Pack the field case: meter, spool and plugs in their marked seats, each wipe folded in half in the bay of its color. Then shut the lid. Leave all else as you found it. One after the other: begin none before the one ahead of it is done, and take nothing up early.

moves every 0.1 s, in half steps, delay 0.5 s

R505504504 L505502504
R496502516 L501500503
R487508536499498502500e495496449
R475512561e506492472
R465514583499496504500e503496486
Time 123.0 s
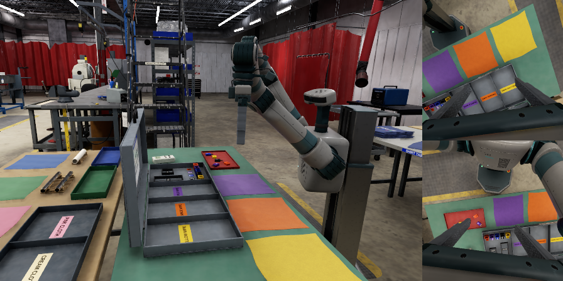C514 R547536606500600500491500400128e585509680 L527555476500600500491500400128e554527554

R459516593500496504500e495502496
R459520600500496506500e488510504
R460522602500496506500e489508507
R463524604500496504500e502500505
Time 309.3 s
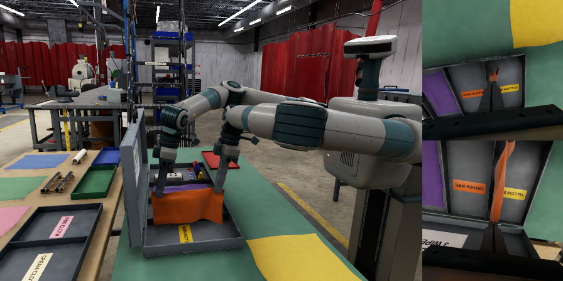C514 R459603465480598497519501402003e522524536 L508603474480598497518500402003e550527397

hold
hold
hold
hold
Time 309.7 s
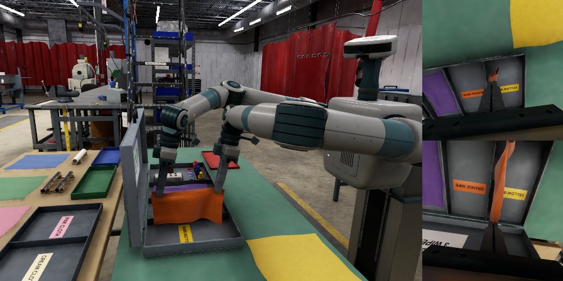C514 R459603465480598497519500402003e522524536 L508603474480598497518500402003e550527397

hold
hold
hold
hold
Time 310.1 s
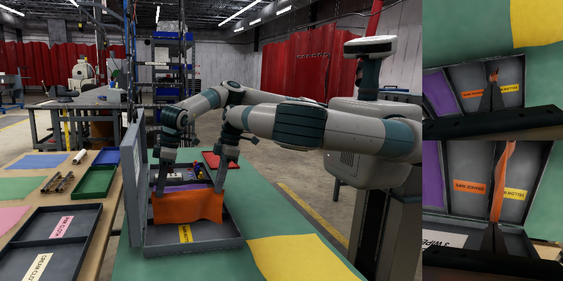C514 R459603465480598497519500402003e522524536 L508603474480598497518500402003e550527397

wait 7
R500498511 L502500511
R499498521 L500502523
R496500535 L499504536
R495504543 L498506544
R493508547498500499500 L498508546
R491512546 L496510545501500503500
R492514544 L495514543e486508537
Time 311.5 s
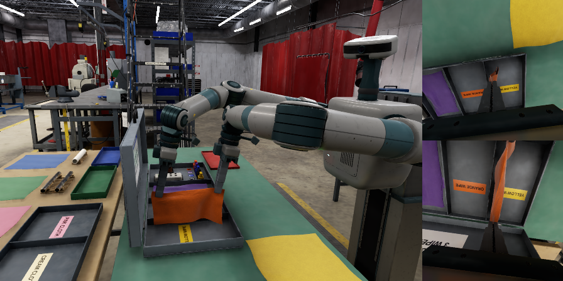C514 R459603465480598497519501402003e522524537 L508603474480598497518500402003e549527397

R494516540 L495516541
R495520537 L496522539
R495526537 L496526539500500500500
R495532537 L494532538
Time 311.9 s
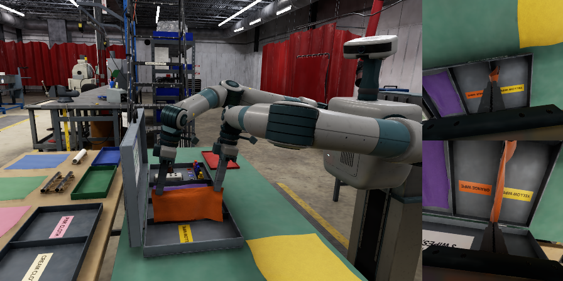C514 R458604472480598496519500402003e521523543 L508604481480598496518500402003e547528404

R496534535499500502500 L495534537
R496536535 L496536535
R496536535 L496534533
R496534535 L497534531
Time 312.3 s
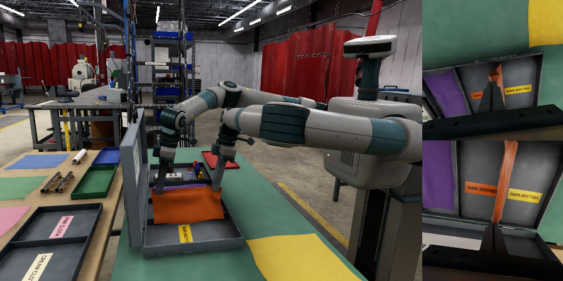C514 R457607479480598496519500402003e520525549 L506607489479598497518501402003e544530411

R494534534 L497534531
R495534530 L497534531
R497536531 L497536531
R498536529e498520512 L495534530
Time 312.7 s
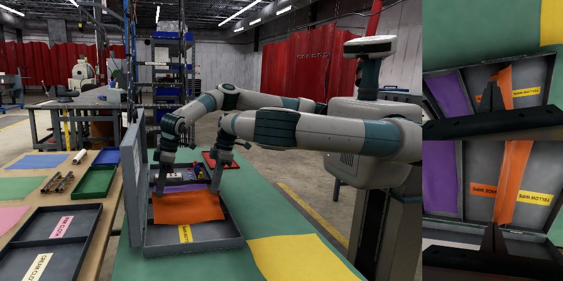C514 R455613486480598496519500402003e519528555 L505614495480598496518500402003e542534417

R495534530 L497534531
R495532530 L496532533
R496528533 L497530535
R496526533 L496524535
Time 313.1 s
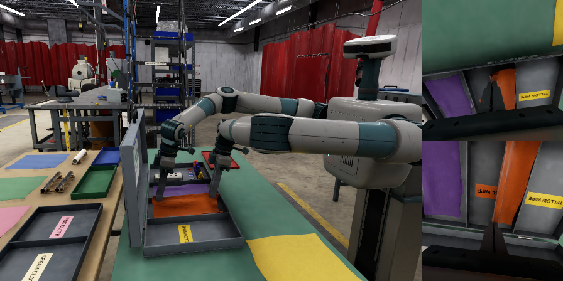C514 R454620492480598495519499402003e519531560 L504620501480598496518500402003e541538423

R497520531 L497520531
R497514525 L498514523
R498510516 L498508516
hold
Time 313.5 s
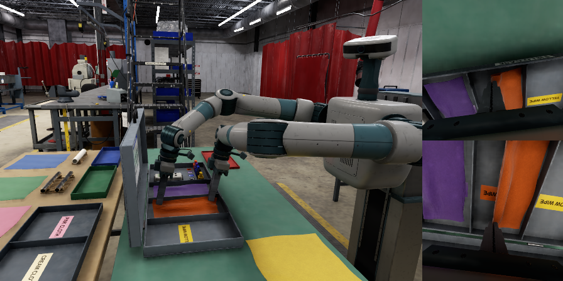C514 R453626497480598495519499402003e519534563 L503627507480598496518500402003e540543429

R501502503 L501500503
hold
hold
hold
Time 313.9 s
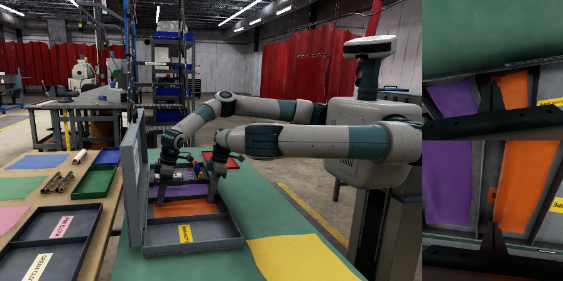C514 R452631503480598495519499402003e519536567 L502631512480598496518500402003e539546435

R503498499500500500517 L503498497500500500518
R501498496
hold
L503498497
hold
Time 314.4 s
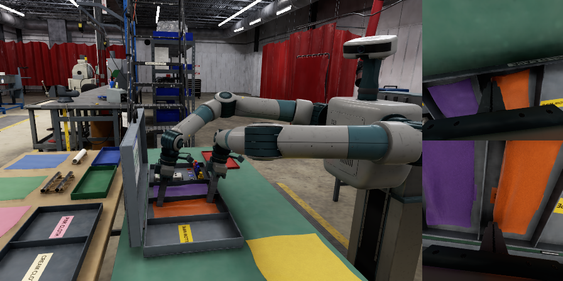C514 R452632504479598495519499402003e519537568 L501632514479598496518500402003e539547437

hold
hold
hold
hold
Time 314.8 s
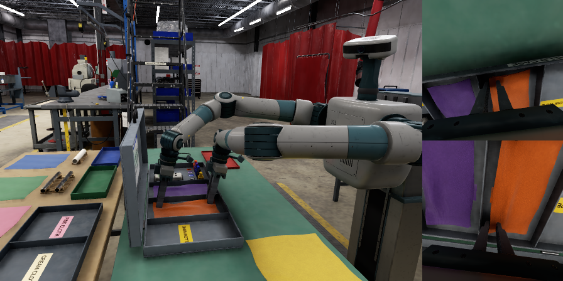C514 R452632504480598495519499402020e519537568 L502632513479598496518500402021e539547437

L501498496
R503496497
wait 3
R501486498500500500504 L501484498
R501470498500500500503 L500470500500500500505
R501450498 L498450499
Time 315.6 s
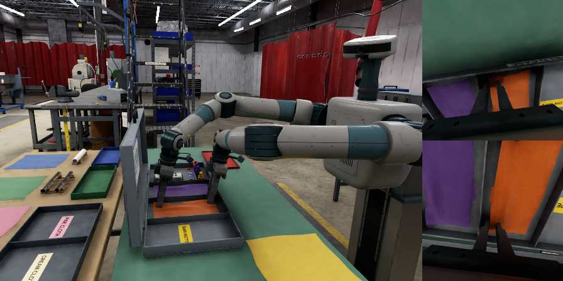C514 R452632503480598495519499402020e519537567 L502632513479598496518500402021e539547436

R504438500502500501507 L498438499500500500504
R509432499503500499500 L503430499501500498500
R513430499501500496506 L510430495501500496507
R517430496501500496500 L519432494
R522432493502500494506 L524436492501500496505
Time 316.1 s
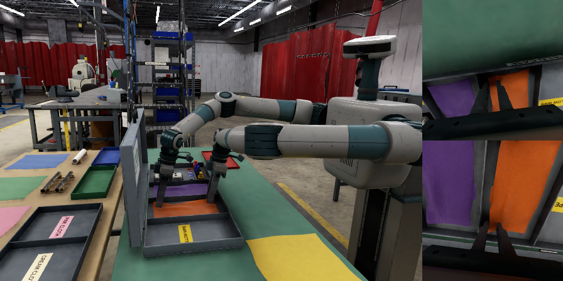C514 R452630503480598495519499402023e519536567 L501630513480598496518500402026e539545436

R527438491e506462489 L529440492502500494500
R529446490501500496500e505468491 L528446489
R527456491501500496500 L525458490500500496500
R524470494 L522470493
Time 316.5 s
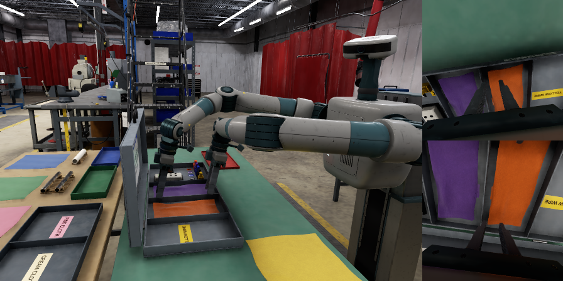C514 R452619503480598496519500402036e520530568 L502619513480598497518500402037e540539435

R514482497 L514482497
R507492498501502498505 L508492496501498498506
hold
hold
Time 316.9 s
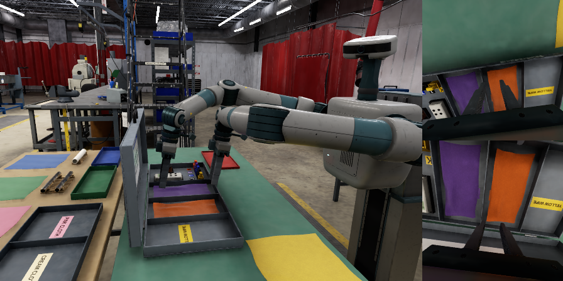C514 R456608502483598497519500402042e521523569 L506608512483599498518501402042e540533432

R503498499500500500497 L503498499500500500497
hold
hold
hold
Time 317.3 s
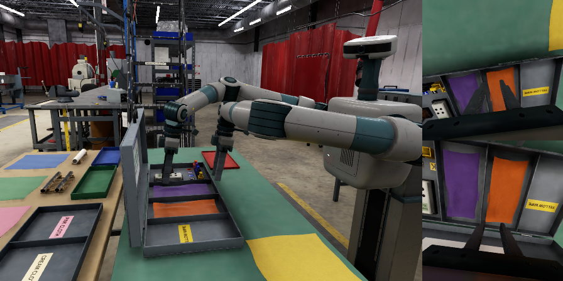C514 R459604501484599497519500402046e522520569 L508604511484599497519500402042e541530431

hold
R519500488 L521498489
R540502479501500498500 L544500480501500498500
R566502467501498496500 L572500467501500496500
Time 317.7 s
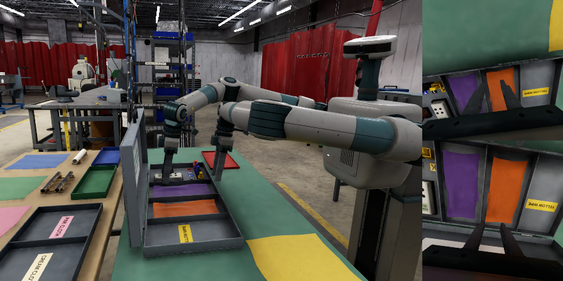C514 R459604501485599497518500402044e522520569 L508604511485599498519501402045e541530431

R584500459502498494500 L589500456500500494500
R593502456502500494500 L597498451501500492500
R598504455502500494500 L595498450501500492504
R600504456501500492500e502484477 L595500450501500492500e513494443
